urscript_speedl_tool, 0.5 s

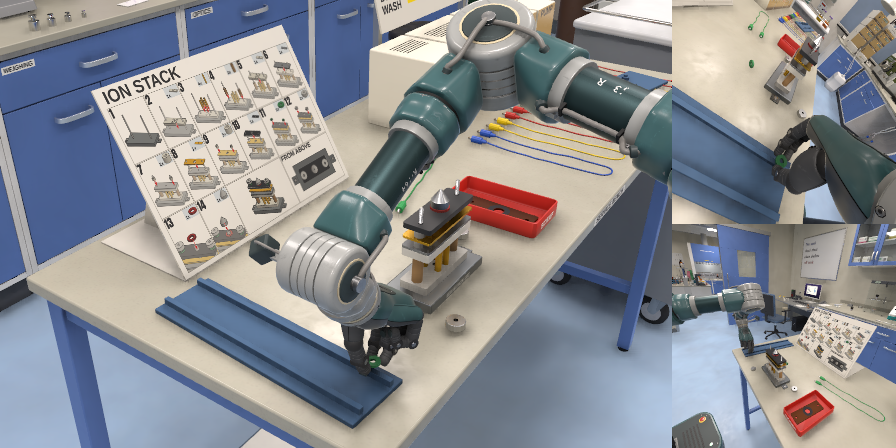R 44 601 715, 1 100 2, 63 -3 78, 12, tips 16 32 124, 24 58 125, 6 60 125, -10 40 61, -21 40 55. Base. Camera 636, 0 50 87, 100 0 0

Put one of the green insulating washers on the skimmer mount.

speedl(in_tool([0.000, 0.000, -0.006, 0.00, 0.00, 0.00]), a=5)
rq_move(255)
set_thumb([0.000, 0.000, 0.000])
set_index([0.000, 0.000, 0.000])
set_middle([0.000, -0.002, 0.000])
set_ring([0.000, 0.000, -0.005])
set_little([-0.002, 0.001, -0.006])
set_base([0.000, 0.000, 0.000])
